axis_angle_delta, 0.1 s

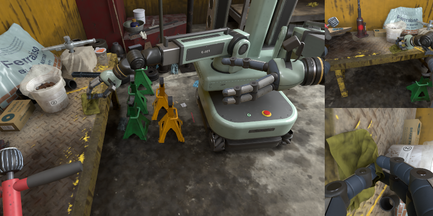R 258 -817 521, 15 -83 -53, 9 -53 85, 0, tips 0 -7 147, 12 5 148, -12 5 148. L 540 -370 759, -27 -95 -18, -96 28 0, 126, tips 0 75 145, 12 -74 147, -12 -74 147. Camera 916 -546 1024, -73 3 -68, 8 100 -4

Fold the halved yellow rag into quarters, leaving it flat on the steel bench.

right position: -0.1 -0.1 0.5; rotation: -0.97 0.22 0.05 0.1; gripper: 0.0; thumb: 0.0 1.5 -0.7; index: 0.0 -1.1 -0.5; middle: 0.0 -1.4 -0.6
left position: 0.0 0.0 0.0
